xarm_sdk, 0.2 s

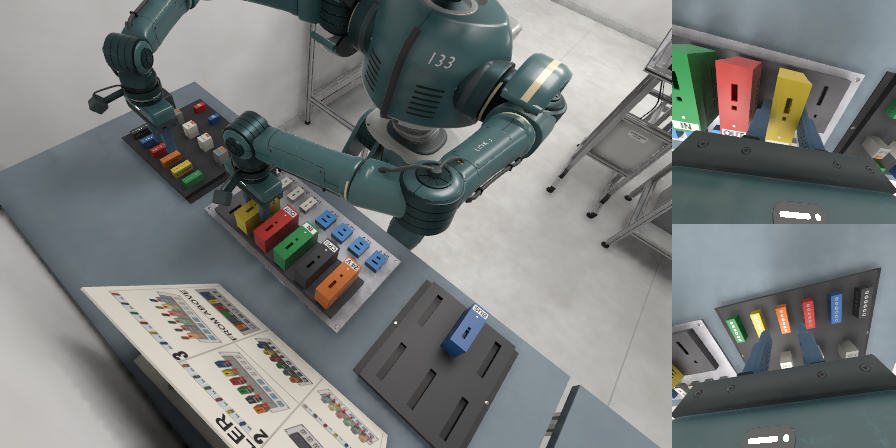R 473 -356 67, 0 0 -100, 0 -100 0, 36. L 439 -83 51, 0 0 -100, 0 -100 0, 34. Base. Camera 689 271 668, -46 -29 -84, -66 74 11
right.set_servo_cartesian([472.6, -356.0, 67.4, -179.9, 0.0, 0.1])
right.set_gripper_position(277)
left.set_servo_cartesian([438.6, -83.4, 50.6, 179.9, 0.0, 0.0])
left.set_gripper_position(261)
base.move(0.0, 0.0, 0.0)

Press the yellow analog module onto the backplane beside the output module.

right.set_servo_cartesian([472.8, -356.0, 67.1, -179.9, 0.0, 0.1])
left.set_servo_cartesian([437.7, -83.8, 44.6, 179.9, 0.1, 0.0])
left.set_gripper_position(0)
base.move(0.0, -0.1, 0.0)
